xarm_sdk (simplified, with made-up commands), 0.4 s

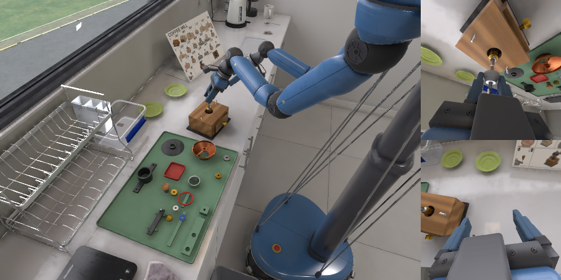R 621 -206 1002, 61 24 -75, 36 -93 0, 94. L 622 24 1017, 37 31 -88, -64 77 0, 33. Base. Camera 91 845 1737, 37 -59 -71, -84 -54 1
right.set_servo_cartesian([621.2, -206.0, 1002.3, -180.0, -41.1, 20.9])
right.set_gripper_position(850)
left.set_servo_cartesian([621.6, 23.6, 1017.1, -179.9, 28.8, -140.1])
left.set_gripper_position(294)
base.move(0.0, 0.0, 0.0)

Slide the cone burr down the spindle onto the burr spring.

right.set_servo_cartesian([621.0, -206.0, 1002.4, -180.0, -41.2, 20.9])
left.set_servo_cartesian([620.4, 22.8, 1005.1, -179.8, 28.8, -140.6])
left.set_gripper_position(0)
